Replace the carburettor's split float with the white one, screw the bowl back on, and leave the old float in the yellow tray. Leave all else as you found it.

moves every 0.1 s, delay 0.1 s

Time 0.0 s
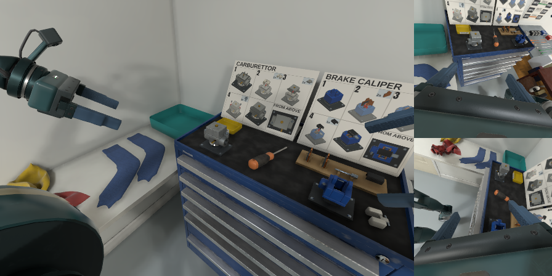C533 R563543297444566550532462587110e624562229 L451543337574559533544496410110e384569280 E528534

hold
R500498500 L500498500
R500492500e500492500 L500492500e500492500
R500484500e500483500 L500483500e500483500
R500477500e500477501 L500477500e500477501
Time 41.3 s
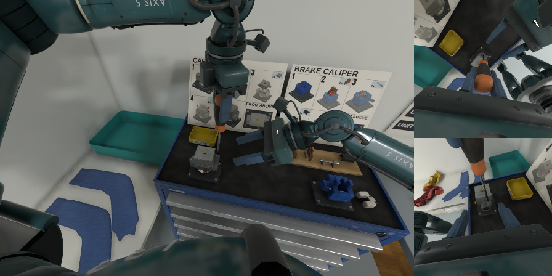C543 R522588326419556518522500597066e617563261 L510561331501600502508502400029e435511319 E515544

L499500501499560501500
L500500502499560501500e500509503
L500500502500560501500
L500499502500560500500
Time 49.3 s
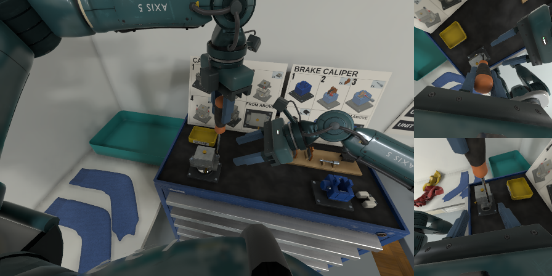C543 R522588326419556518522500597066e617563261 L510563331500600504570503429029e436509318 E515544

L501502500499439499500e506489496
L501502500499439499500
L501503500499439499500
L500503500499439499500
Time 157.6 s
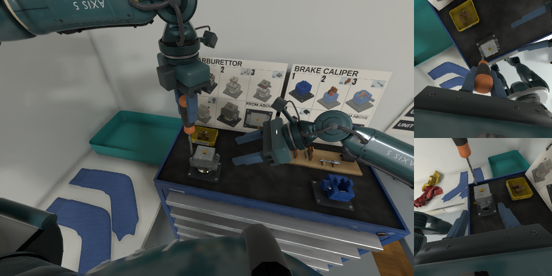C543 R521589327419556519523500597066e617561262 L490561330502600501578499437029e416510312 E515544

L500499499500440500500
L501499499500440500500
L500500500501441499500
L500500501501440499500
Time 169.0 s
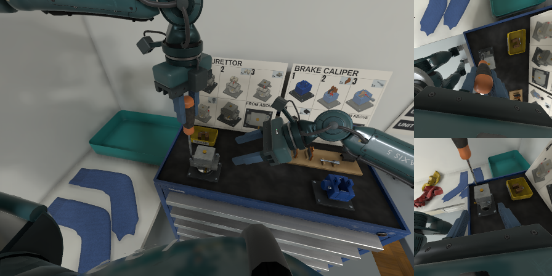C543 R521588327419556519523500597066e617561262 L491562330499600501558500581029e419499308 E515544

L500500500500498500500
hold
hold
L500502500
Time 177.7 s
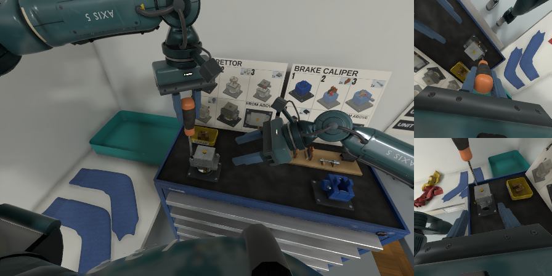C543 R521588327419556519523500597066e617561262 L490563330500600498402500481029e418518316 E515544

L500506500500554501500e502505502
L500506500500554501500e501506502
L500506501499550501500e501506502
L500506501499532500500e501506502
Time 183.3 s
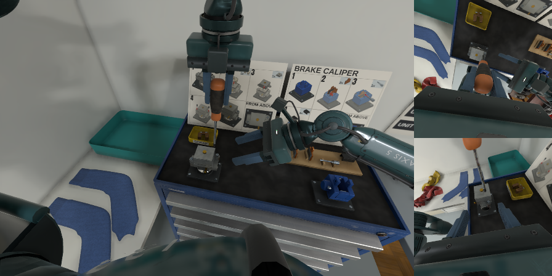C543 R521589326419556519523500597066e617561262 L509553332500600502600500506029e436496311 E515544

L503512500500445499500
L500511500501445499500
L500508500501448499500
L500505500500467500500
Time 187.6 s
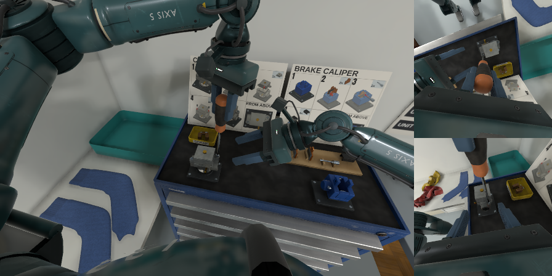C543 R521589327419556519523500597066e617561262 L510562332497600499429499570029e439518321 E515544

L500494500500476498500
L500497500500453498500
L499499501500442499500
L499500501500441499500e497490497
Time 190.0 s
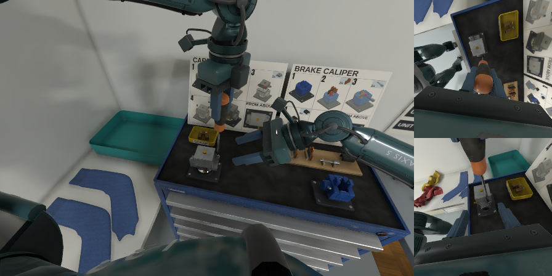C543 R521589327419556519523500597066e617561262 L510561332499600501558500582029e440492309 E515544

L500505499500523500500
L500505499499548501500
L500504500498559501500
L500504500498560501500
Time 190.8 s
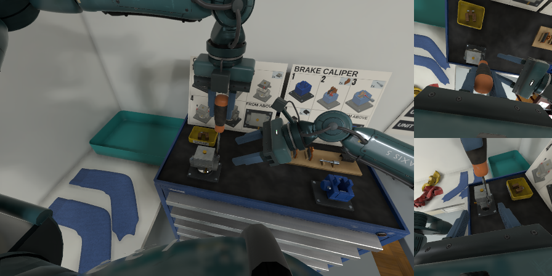C543 R521589327419556519523500597066e617561262 L510562332501600502588500453029e436502315 E515544

L500504500499561501500
L500504500498561500500e497514506
L500504501498561500500e498513505
L500504500498561500500e499513505
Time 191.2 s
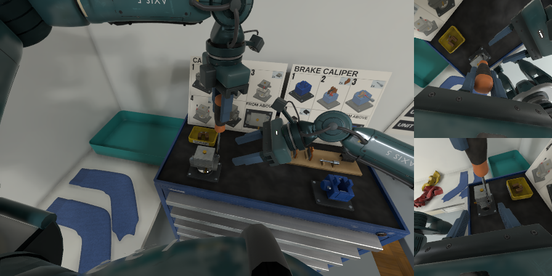C543 R521589327419556519523500597066e617561262 L510562333501600501519500402029e436507317 E515544

L501504500499561501500
L501504500499561501500
L501504501498561500500
L500503501498561500500
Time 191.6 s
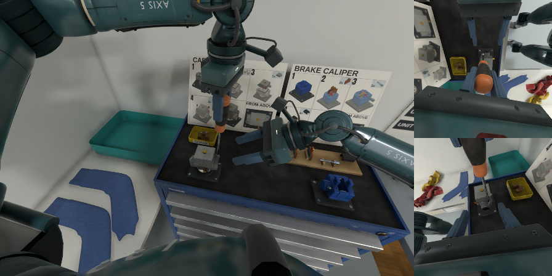C543 R521588327419556519523500597066e617561262 L510562333500600499436500423029e436512319 E515544

L501503500499562500500e500511504
L501503500499561500500
L501503500499561500500
L501503500499561500500e502509503
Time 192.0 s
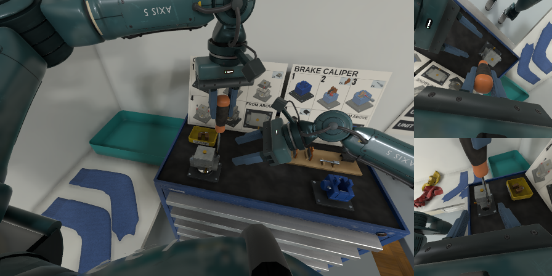C543 R521589327419556519523500597066e617561262 L510562333499600499400499502029e437516321 E515544

L502503500499561500500
L502503500499557500500
L501503500499536500500
L501503500499514499500
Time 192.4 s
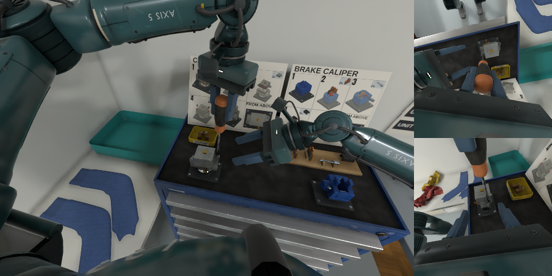C543 R521589327419556519523500597066e617561262 L510562332498600499428499569029e438519321 E515544

hold
hold
L500499500
L500495500500496499500
L499494500500476498500e497493498
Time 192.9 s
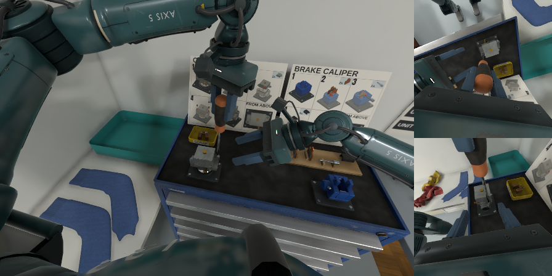C543 R521589326419556519523500597066e617561262 L510562332498600499429499570029e438518321 E515544

L499496500500453499500e497491497
L499499500500442499500e498491497
L500501501500441499500
L499500501501441499500
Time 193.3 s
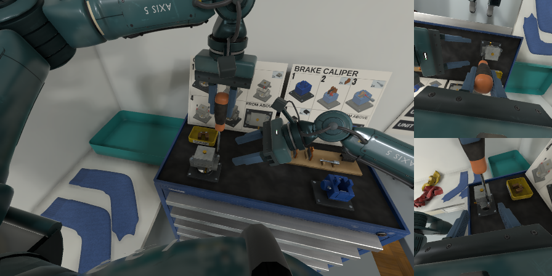C543 R521589326419556519523500597066e617561262 L510561332500600498400500510029e437515320 E515544

L499500500501440499500
L500499499500440499500e498489496
L500500500500440499500
L499500500500440499500
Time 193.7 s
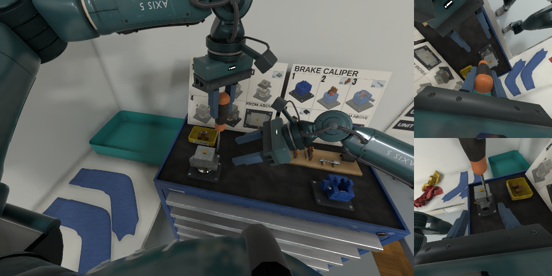C543 R521589327419556519523500597066e617561262 L510561332501600499430500429029e436511319 E515544

L499500500500440499500
L499499500501440499500e500486494
L500500499501440500500
L500500499500440500500
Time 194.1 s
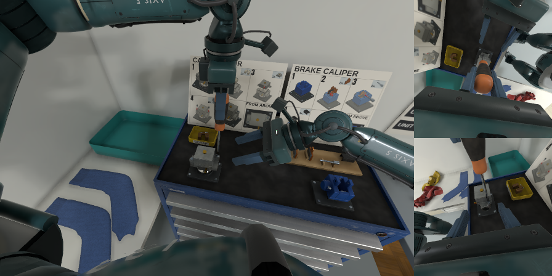C543 R521589326419556519523500597066e617561262 L510561332502600500511500401029e435506316 E515544

L500500500500441499500
L500500500501440499500e502487494
L500499499501440500500
L500499499500440500500
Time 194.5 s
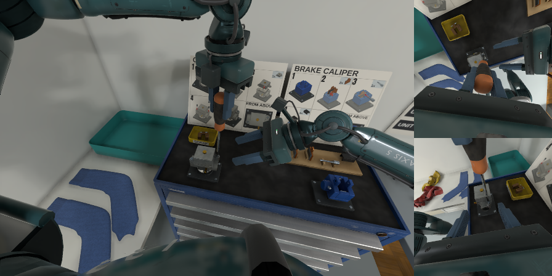C543 R521589326419556519523500597066e617561262 L510561332501600501584500446029e436501314 E515544

L500500501500440499500e504486492
L500500501501440499500
L500500500501440500500
L500501499500440500500
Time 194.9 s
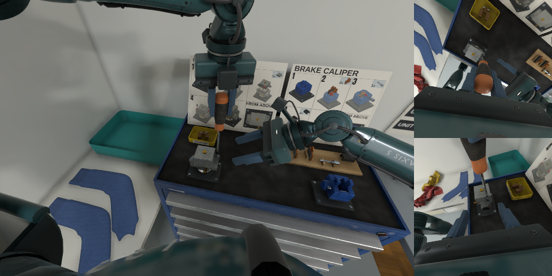C543 R521589326419556519523500597066e617561262 L510561332500600502595500531029e438495311 E515544

L500503500500444499500
L499505501501465500500
L499506500501491500500
L499507501500523501500e499504503
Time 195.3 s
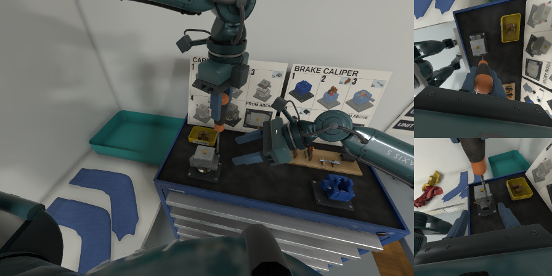C543 R521588327419556519523500597066e617561262 L510561332499600501557500582029e440492309 E515544

L500507501499548501500
L500507501499559501500
L499507500499561500500
L499507500499561500500
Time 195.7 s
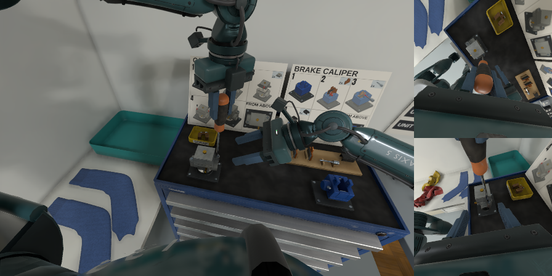C543 R521589327419556519523500597066e617561262 L510561332499600502596500529029e438497312 E515544

L500507500499561500500
L500507501498562500500e495515508
L500507501498562500500
L501507500498561500500
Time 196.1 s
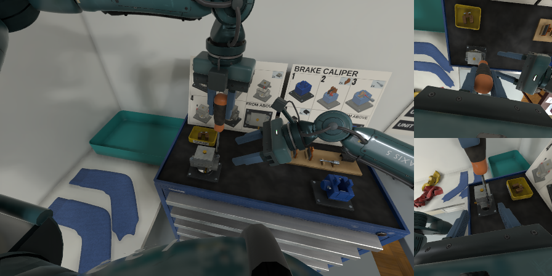C543 R521589327419556519523500597066e617561262 L510562333500600502583501444029e436502315 E515544

L501507500498561500500
L501507500498562500500
L500507499498562500500e496514505
L500507499498561500500
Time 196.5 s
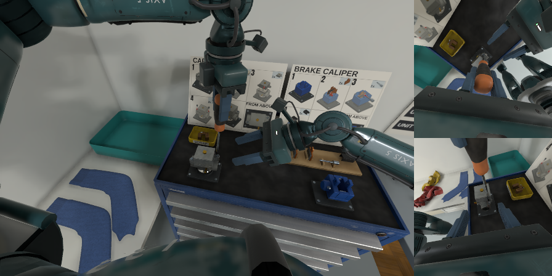C543 R521589327419556519523500597066e617561262 L510562333501600502508501400029e435508317 E515544

L501506500498561501500
L501506500497562501500
L500506500497562501500
L500506499498561501500e501511504
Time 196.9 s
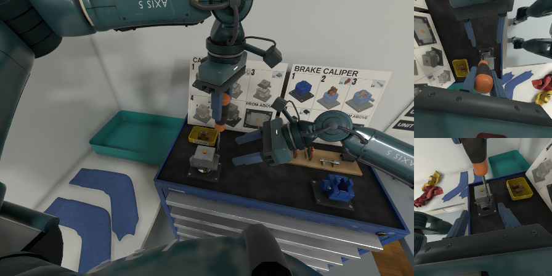C543 R521589327419556519523500597066e617561262 L510562333501600500428501431029e436513319 E515544

L500506499498561501500e502508503
L500506499498561502500
L500506500498561502500
L500506500498562502500
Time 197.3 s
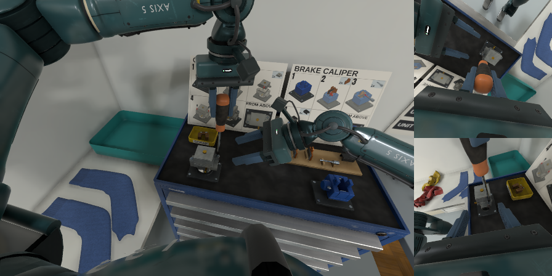C543 R521589327419556519523500597066e617561262 L510562333500600500401500512029e437516321 E515544

L499506500499558501500
L499506500499537501500
hold
hold
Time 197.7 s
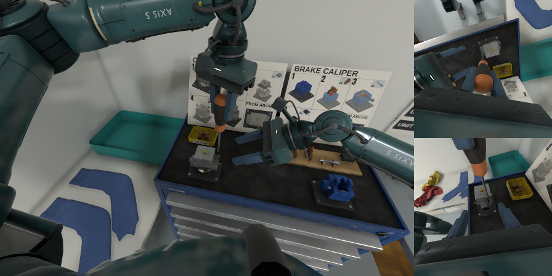C543 R521589327419556519523500597066e617561262 L510562332499600499429500570029e437518321 E515544

hold
L499502501500501500500
L499497501500497500500
L499493501500476500500e501492498
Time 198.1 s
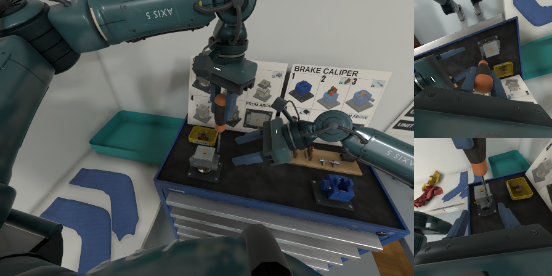C543 R521589326419556519523500597066e617561262 L510561332499600499427500569029e437518321 E515544

L500490500500454499500e499487496
L500494500500443499500e498488496
L499498500500440499500e497491497
L499500500501440499500
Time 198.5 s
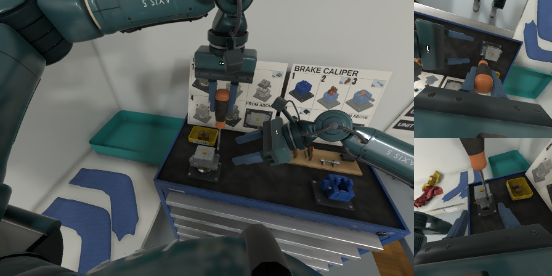C543 R521588327419556519523500597066e617561262 L510559332500600498400500499029e437513320 E515544

L500500500501441499500
L500500500500440499500e498490496
L499499500500440499500
L499500500500440499500
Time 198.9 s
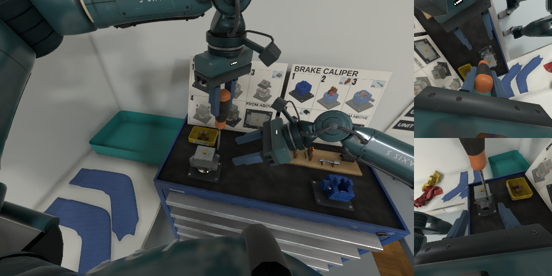C543 R521589327419556519523500597066e617561262 L510559332501600499438500421029e436509318 E515544

L499500500501440499500
L500500500501440500500e500487494
L500500499500441499500
L500500499500440499500
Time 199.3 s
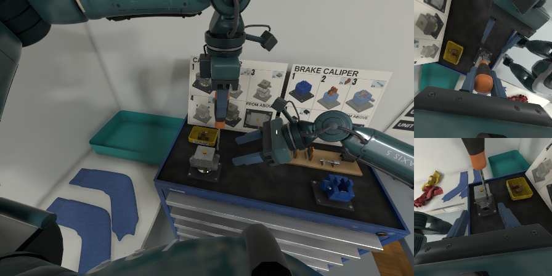C543 R521589327419556519523500597066e617561262 L510559332502600500522500402029e435505316 E515544

L499500500501440499500e502486493
L500499500501440500500
L500499500500440500500
L500500500500440499500
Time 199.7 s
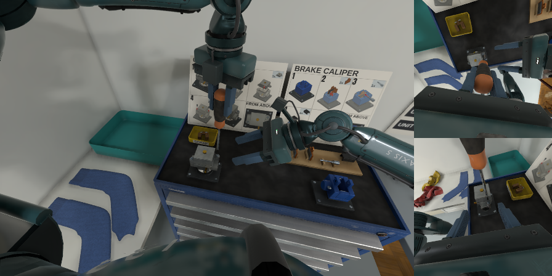C543 R521589327419556519523500597066e617561262 L510559332501600501590500456029e436499313 E515544

L500500500501440499500e505484491
L500500499501441499500
L500499499500440500500
L500500500500440500500
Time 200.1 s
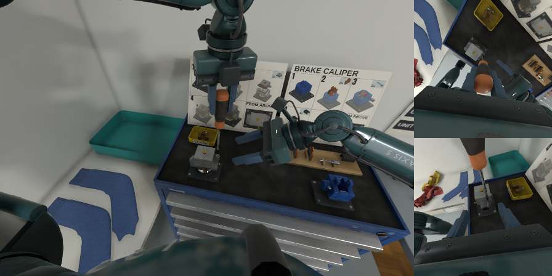C543 R521589327419556519523500597066e617561262 L510559332500600501591500542029e439493310 E515544

L500500501501444500500
L500500501501465500500e505489492
L500499500500487499500
hold
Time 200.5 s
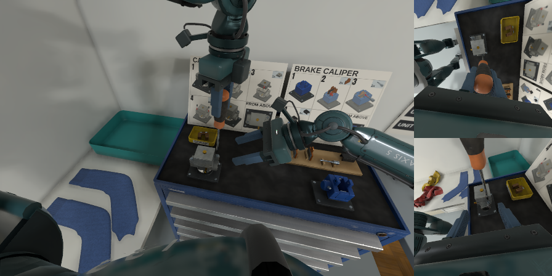C543 R521589327419556519523500597066e617561262 L510559332499600501556500583029e441489307 E515544

hold
hold
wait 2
L501504501500500501500
L502508501
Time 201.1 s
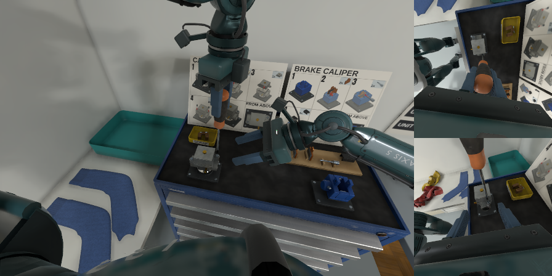C543 R521589327419556519523500597066e617561262 L510559332499600501556500583029e441489307 E515544

L502510501
L501510500500504500500
L500506499500525500500
L500505499500547500500
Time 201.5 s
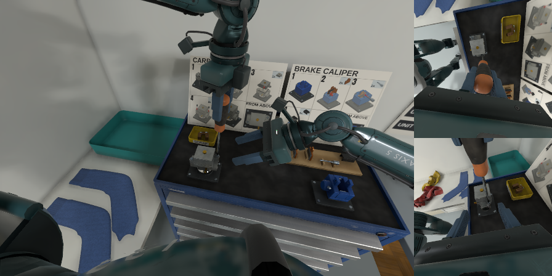C543 R521589327419556519523500597066e617561262 L511562333498600502568500573029e441491309 E515544

L500504500499558500500
L500504501498560500500
L500504501499561500500e493515509
L500504500499560500500e494513507
